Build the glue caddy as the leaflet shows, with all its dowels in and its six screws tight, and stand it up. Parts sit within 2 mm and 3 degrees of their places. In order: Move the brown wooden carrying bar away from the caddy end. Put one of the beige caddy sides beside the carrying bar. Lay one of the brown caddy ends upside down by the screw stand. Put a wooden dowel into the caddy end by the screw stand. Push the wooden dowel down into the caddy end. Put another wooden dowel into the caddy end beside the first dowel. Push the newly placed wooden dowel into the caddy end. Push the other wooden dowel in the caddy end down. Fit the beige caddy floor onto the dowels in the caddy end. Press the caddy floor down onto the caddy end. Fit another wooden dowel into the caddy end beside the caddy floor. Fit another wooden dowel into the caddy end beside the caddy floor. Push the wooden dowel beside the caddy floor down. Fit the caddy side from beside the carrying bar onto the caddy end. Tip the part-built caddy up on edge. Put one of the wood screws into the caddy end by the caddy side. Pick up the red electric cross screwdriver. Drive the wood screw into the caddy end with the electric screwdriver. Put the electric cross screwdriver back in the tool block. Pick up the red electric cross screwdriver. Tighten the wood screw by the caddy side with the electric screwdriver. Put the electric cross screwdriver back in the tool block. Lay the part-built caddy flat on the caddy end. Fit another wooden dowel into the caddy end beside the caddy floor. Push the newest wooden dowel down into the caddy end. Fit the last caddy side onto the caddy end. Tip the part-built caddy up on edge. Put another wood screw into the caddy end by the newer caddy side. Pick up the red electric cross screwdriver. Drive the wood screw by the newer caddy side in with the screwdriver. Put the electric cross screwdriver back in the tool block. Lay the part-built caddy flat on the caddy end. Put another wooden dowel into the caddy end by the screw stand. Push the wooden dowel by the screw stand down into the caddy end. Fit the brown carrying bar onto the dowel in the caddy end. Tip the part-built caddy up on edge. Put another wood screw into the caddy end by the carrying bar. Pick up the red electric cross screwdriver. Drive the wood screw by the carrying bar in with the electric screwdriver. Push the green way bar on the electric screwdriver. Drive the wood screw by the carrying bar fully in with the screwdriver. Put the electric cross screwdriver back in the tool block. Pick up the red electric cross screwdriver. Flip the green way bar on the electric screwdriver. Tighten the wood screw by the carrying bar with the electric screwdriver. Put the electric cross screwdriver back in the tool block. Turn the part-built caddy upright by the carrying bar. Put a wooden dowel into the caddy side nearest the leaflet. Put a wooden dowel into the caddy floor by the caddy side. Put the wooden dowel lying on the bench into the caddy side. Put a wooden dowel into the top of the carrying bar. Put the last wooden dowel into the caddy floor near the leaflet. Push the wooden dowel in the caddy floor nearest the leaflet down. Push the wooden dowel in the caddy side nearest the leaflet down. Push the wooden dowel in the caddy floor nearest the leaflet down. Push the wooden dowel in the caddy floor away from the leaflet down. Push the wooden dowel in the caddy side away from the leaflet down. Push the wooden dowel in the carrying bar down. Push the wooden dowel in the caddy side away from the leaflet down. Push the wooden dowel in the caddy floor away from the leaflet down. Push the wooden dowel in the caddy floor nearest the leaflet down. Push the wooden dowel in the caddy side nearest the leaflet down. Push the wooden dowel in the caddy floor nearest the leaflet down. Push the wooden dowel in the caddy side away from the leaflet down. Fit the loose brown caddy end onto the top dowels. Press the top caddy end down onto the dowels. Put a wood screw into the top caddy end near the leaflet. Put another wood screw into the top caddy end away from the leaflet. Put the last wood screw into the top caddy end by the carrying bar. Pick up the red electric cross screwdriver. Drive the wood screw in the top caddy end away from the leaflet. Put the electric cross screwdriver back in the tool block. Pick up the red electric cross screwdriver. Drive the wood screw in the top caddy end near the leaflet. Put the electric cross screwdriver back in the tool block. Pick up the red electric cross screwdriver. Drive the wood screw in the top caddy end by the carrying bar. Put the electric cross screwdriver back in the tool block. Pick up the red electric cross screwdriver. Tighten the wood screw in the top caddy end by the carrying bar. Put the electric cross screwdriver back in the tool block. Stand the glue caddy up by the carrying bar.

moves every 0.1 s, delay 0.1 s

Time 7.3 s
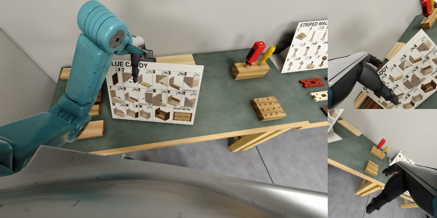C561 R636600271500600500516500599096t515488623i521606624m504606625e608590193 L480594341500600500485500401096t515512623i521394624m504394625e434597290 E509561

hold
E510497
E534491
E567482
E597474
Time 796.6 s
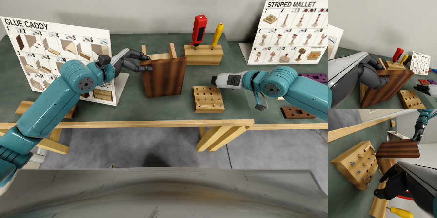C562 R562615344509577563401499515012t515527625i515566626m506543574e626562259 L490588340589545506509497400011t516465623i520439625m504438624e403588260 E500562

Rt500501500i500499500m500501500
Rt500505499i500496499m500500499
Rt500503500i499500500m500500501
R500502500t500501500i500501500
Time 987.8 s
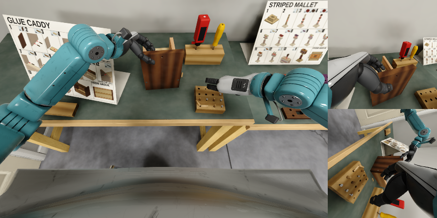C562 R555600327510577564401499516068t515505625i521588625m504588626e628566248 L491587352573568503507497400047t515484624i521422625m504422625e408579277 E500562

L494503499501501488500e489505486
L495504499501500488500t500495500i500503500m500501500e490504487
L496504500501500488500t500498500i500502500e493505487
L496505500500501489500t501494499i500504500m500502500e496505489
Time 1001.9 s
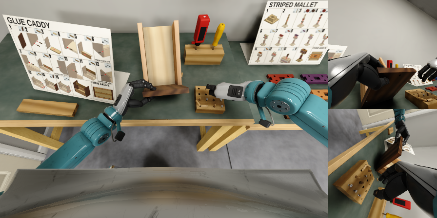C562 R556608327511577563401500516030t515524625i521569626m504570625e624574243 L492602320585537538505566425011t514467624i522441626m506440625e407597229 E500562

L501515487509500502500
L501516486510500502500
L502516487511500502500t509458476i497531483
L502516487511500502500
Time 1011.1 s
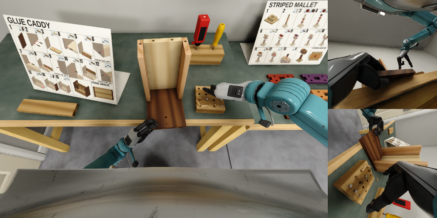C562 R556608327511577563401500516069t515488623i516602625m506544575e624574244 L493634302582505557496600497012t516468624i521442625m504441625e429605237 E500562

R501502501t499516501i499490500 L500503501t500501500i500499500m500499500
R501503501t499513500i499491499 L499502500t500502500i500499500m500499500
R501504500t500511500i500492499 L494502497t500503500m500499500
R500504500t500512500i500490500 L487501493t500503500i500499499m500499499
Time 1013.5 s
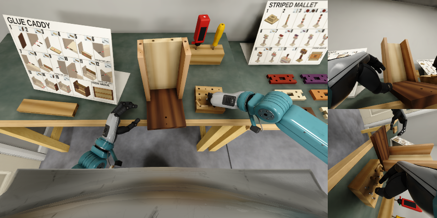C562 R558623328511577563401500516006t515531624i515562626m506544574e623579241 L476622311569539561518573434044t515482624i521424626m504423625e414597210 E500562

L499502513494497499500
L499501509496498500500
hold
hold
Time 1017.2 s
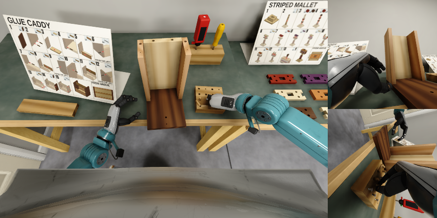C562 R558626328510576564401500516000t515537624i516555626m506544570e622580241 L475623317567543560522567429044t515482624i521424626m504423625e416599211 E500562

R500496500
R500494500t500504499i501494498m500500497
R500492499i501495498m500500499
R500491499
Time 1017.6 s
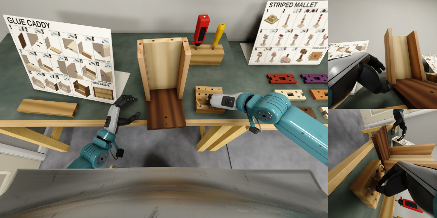C562 R558623328511577563401500516000t515536624i516555626m506544566e622579241 L475623317567543560522567429044t515482624i521424626m504423625e416599211 E500562

R500491500m500500501
R499491501
R499493501
R499496501
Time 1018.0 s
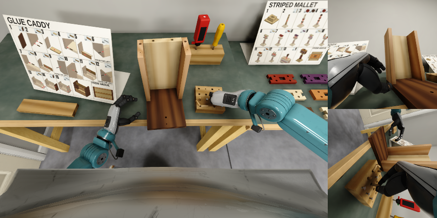C562 R558620328511577563401500516000t515536624i516555626m507544567e623578242 L475623317567543560522567429044t515482624i521424626m504423625e416599211 E500562

hold
R500500500
hold
R499498499
R498493497
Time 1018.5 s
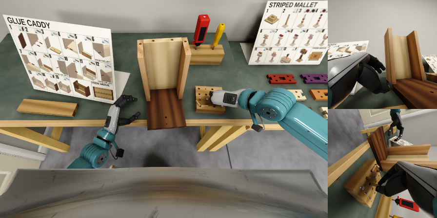C562 R557619328511577563401500516000t515536624i516555626m507544567e623578242 L475623317567543560522567429044t515482624i521424626m504423625e416599211 E500562

R494490494
R487490491
R481493490
R479497491
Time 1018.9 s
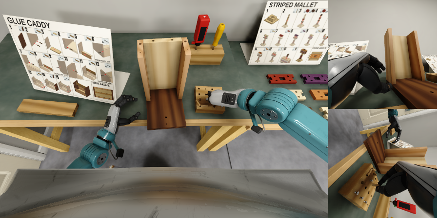C562 R554616325511577563401500516000t515536624i516555626m507544567e623579242 L475623317567543560522567429044t515482624i521424626m504423625e416599211 E500562

R478500490
R477502489
R477503489t502505499m500500501
R476503490
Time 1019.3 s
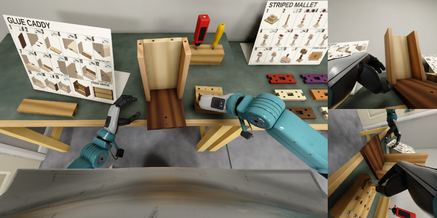C562 R543616320511577564401500516000t515536624i516555626m507544568e615587241 L475623317567543560522567429044t515482624i521424626m504423625e416599211 E500562

R476504491
R476503492
R476503493e478516498
R476504494e477516498
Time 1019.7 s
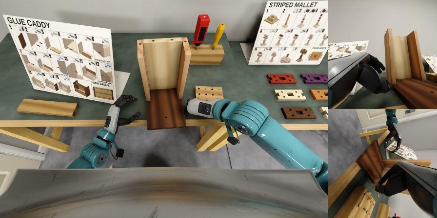C562 R532617317511577563401500516000t516536625i516555626m506544568e606594241 L475623317567543560522567429044t515482624i521424626m504423625e416599211 E500562

R476506494e478514498
R476506494e478513499
R474506493e476512498
R473506493e475512497
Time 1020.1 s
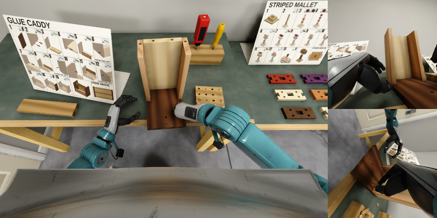C562 R522620314511577563401500516000t516536625i516555626m506544568e596600240 L475623317567543560522567429044t515482624i521424626m504423625e416599211 E500562

R473505493
R474504494
R477503495
R481503496
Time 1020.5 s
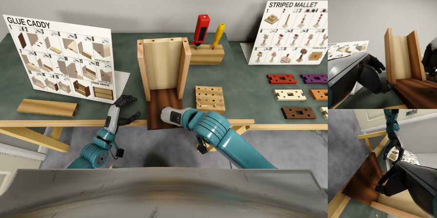C562 R511621311511577563401500516000t516536625i516555626m506544568e586602239 L474622316567543560522567429044t515482624i521424626m504423625e415598211 E500562

R486503496
R491503497
R495502498
hold
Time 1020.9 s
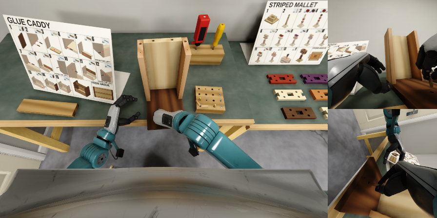C562 R505622309511577563401500517000t516536625i516555626m506544568e580604238 L474622316567543560522567429044t515482624i521424626m504423625e415598211 E500562

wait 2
R500501501
R500502501
R499503501t500505498
R499503500
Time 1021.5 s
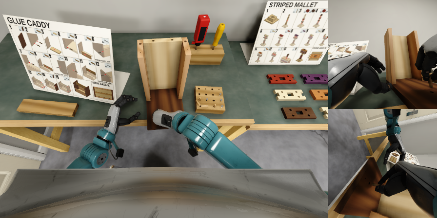C562 R505622310511577563401500516000t516536625i516555626m506544568e580604238 L474622316567543560522567429044t515482624i521424626m504423625e415598211 E500562

R499503499
R499504499
R499504499
hold
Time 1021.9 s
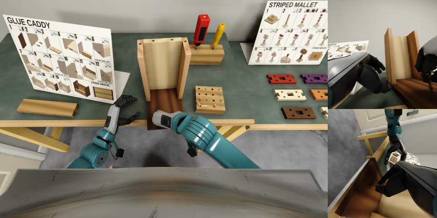C562 R505624309511577563401500516000t516536624i516555626m506544568e580604238 L474622316567543560522567429044t515482624i521424626m504423625e415598211 E500562

R500501501
R500501501
hold
hold
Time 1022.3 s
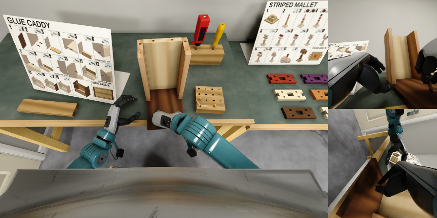C562 R505625310511577563401500516000t516536624i516555626m506544568e580604238 L474622316567543560522567429044t515482624i521424626m504423625e415598211 E500562

R500501500
hold
R501502501
hold
R500501500
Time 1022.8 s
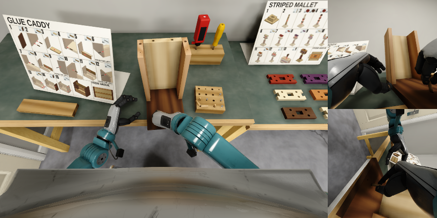C562 R505625310511577563401500516000t516536624i516555626m506544568e580604238 L474622316567543560522567429044t515482624i521424626m504423625e415598210 E500562

hold
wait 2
R500502500
R500503500
R501503499
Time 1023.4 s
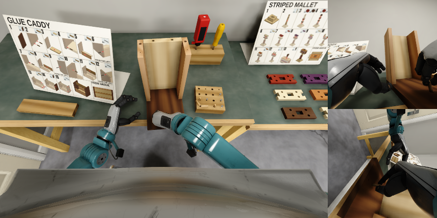C562 R505626310511577563401500516000t516536624i516555626m506544568e580604237 L474622316567543560522567429044t515482624i521424626m504423625e415598211 E500562

hold
R500502500
Rt501506498
Rt501507498m500500499
Rt501508498i501494498m500500498
hold
R500502500m500500498
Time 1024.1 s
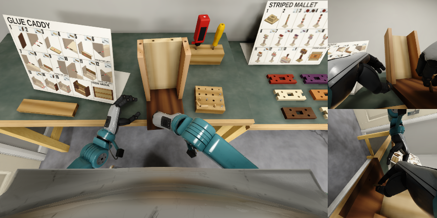C562 R506627310511576564401500516000t515537624i516555626m507544567e581605238 L475623317567543560522567429044t515482624i521424626m504423625e416599211 E500562

R500503501
R500504501m500500498
R501504501
hold
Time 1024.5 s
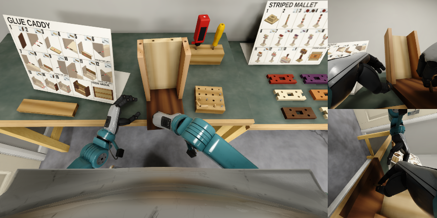C562 R506628310510576564401500516000t515537624i516555626m507544565e582605238 L475623317567543560522567429044t515482624i521424626m504423625e416599211 E500562

hold
R500502501
hold
Rt502505499i501495499
Rt500502500i500498500
R500500500t500499500i500501500
Rt500499500
Rt500498499i500502499
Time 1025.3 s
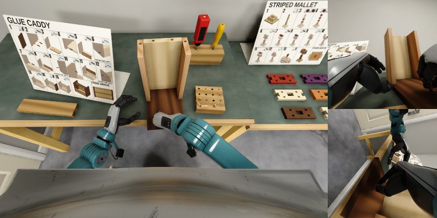C562 R505627310511577563401500516000t515536625i516556626m507544564e581604237 L474622316567543560522567429044t515482624i521424626m504423625e415598211 E500562

Rt500498500i499502500
Rt500495500i499507500m500500502
hold
Rt501497500m500499507
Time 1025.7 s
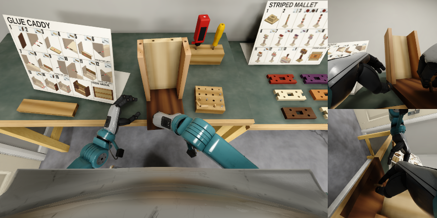C562 R505627310511577563401500516003t514533624i516559626m507544565e581604237 L474621316567543560522567429044t515482624i521424626m504423625e415598211 E500562

hold
Rm500501504
Rm500500502
Ri500499500m500500502
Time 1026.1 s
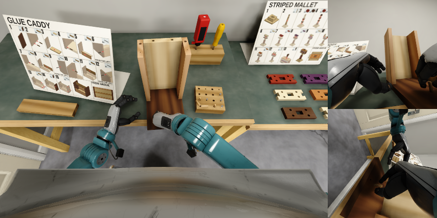C562 R505627310511577563401500516008t515531624i515564626m507544571e581604237 L474622316567543560522567429044t515482624i521424626m504423625e415598211 E500562

hold
Rm499500502
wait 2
R500498499
R499495497
R499492495
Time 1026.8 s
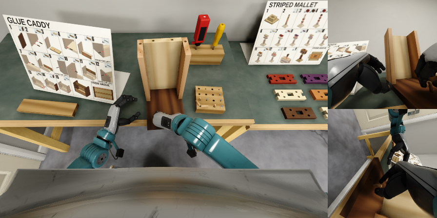C562 R505627309511577563401500516007t515530624i515563626m506543574e581604237 L474622316567543560522567429044t515482624i521424626m504423625e415598210 E500562

R499490494
R499489494499500501500
R500489496498501502500
R501491499495503506500
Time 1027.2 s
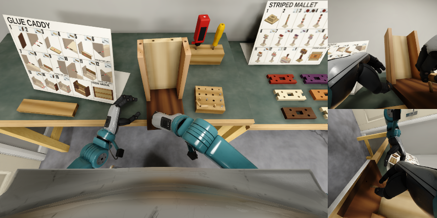C562 R504622307510577563401499517007t515530624i515563626m506543574e580604237 L474622316567543560522567429044t515482624i521424626m504423625e415598211 E500562

R502494502492506509500
R502495503491507510500
R501496503490506510500
R501496503490506510500
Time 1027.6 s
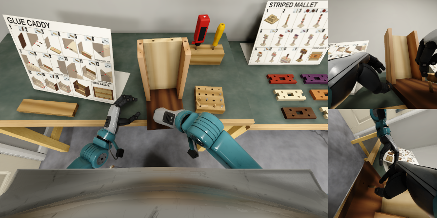C562 R505620307503586551404488526007t515530624i515563626m506543574e579604237 L474622316567543560522567429044t515482624i521424626m504423625e415598211 E500562

R502496504491507510500
R502496503491507511500
R502497503490506511500
R502497503490506510500
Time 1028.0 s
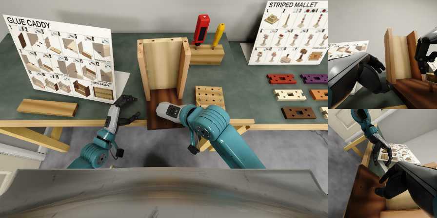C562 R505618308493592538410478538007t515530624i515563626m506543574e578604236 L474622316567543560522567429044t515482624i521424626m504423625e415598211 E500562

R502497503491506510500
R502498503491506510500
R503498504490507511500
R502497504490507511500
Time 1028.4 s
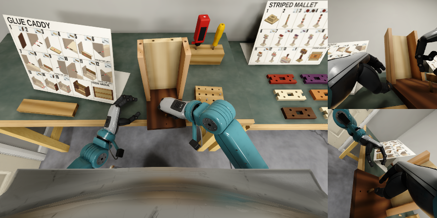C562 R506617309482595526418471550007t515530624i515563626m506543574e577605236 L474622316567543560522567429044t515482624i521424626m504423625e415598211 E500562

R502497503491506510500e494501496
R502498503493505508500
R501499502494504507500
R501499502495503505500
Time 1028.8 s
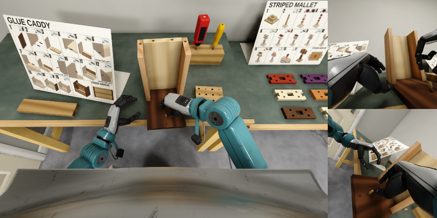C562 R507617310471594516427467559007t515530624i515563626m506543574e577606235 L475623317567543560522567429044t515482624i521424626m504423625e416599211 E500562

R501499501497502503500e505499503
Re506499504
hold
hold
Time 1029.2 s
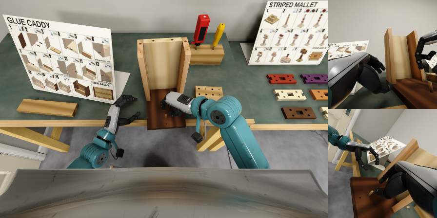C562 R506616310469594514429467562007t515530624i515563626m506543574e577605235 L474621316567543560522567429044t515482624i521424626m504423625e415598210 E500562

hold
Rt504502500i499505500m500500501
Rt527512497i499521501m500501514
Rt545531485i500553492m498530546
Rt545547469i508564479m497582543
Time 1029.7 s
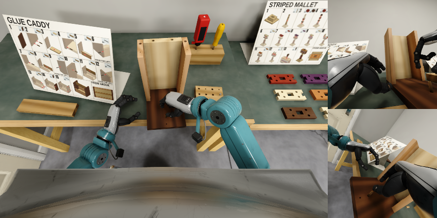C562 R506616310469594514429467562010t542542621i514588626m505546595e577605235 L474621316567543560522567429044t515482624i521424626m504423625e415598210 E500562

Rt521555458i509549477m499600513
Rt496546463i508527482m501574485
Rt488528477i506511491m501532482
Rt491510493i502500500m500508494
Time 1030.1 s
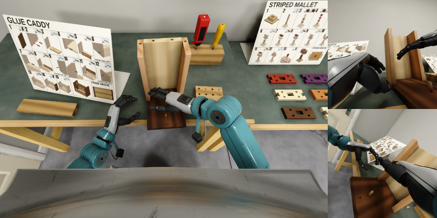C562 R506616310469594514429467562028t564598578i524638603m504644610e577605235 L474621316567543560522567429044t515482624i521424626m504423625e415598210 E500562

Rt498494505i495478517m499484510
Rt495479513i491445526m500430515
Rt485465512i493423519m502403481
Rt472457503i498433505m502424458
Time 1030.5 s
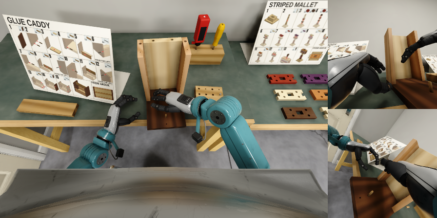C562 R506616310469594514429467562000t552584587i516587628m503577620e577605235 L474621316567543560522567429044t515482624i521424626m504423625e415598210 E500562

Rt471462494i501460496m503467455
Rt479477494
Rt489488495
Rt497497499i500498500
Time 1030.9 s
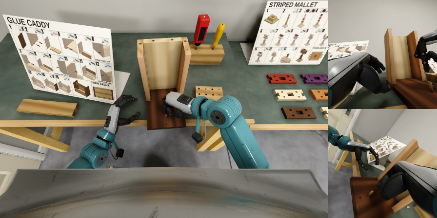C562 R506616310469594514429467562000t524548582i517549625m506544576e577605235 L474621316567543560522567429044t515482624i521424626m504423625e415598210 E500562

R500501500t498497499i499502501m500500499
R500502500i499500500
R499504500i500499500
R499506500
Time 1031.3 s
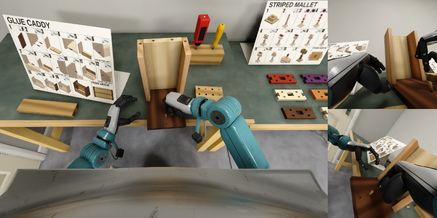C562 R506617310469594514429467562000t521544581i517549625m506544575e577605235 L474621316567543560522567429044t515482624i521424626m504423625e415598210 E500562

R499507500i500499500
R500508500
R500507500
R500506500
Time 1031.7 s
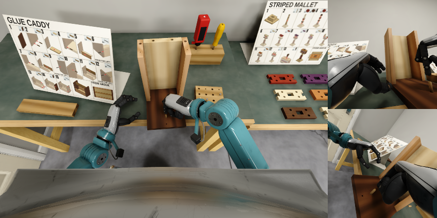C562 R506620310469594514429467562000t521544581i517548624m506544575e577605234 L474621316567543560522567429044t515482624i521424626m504423625e415598210 E500562

R500504500
R500502500
R500501501
hold
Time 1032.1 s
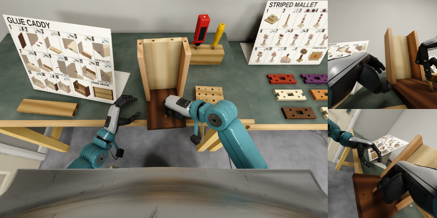C562 R506621310469594514429467562000t521544581i517548624m506544575e578605233 L474621316567543560522567429044t515482624i521424626m504423625e415598210 E500562

hold
R500500500
hold
R500501500
R501503500
R501505500
R501506500
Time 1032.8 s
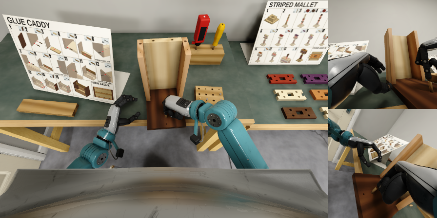C562 R506622310469594515429467562000t521544581i517548624m506544575e578605233 L474621316567543560522567429044t515482624i521424626m504423625e415598210 E500562

R501506500
R501506500
R501507500
R501508499
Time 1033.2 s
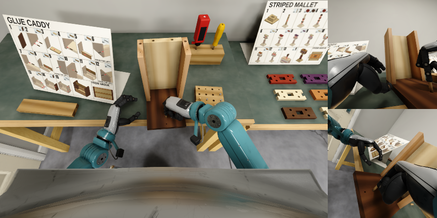C562 R506624310469594515429466562000t521544581i517548624m506544575e578604233 L474621316567543560522567429044t515482624i521424626m504423625e415598210 E500562

R501509499
R501510498
R501511498i500499500
R501513498
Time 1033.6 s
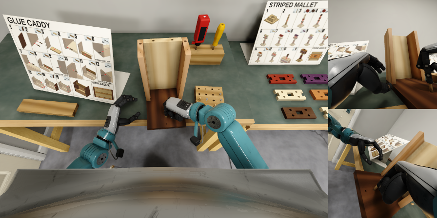C562 R506625310468593515429465561000t521544581i517548625m506544575e579604232 L474621316567543560522567429044t515482624i521424626m504423625e415598211 E500562

R501513498i500499500
hold
hold
R501513498
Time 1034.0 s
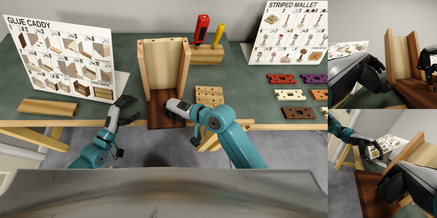C562 R506626310468593516429465561000t521544581i517548625m506544575e579604232 L474621316567543560522567429044t515482624i521424626m504423625e415598211 E500562

R501514497
R501515497
R501516497i500498499
hold
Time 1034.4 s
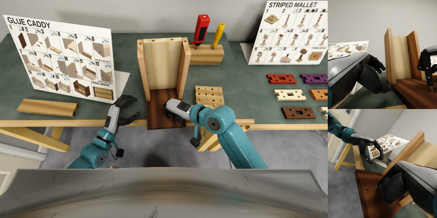C562 R506626310467593516429464561000t521544581i517549625m506544575e579604231 L474621316567543560522567429044t515482624i521424626m504423625e415598211 E500562

Ri501497499
Ri501496499
hold
hold
R501517498i500497499
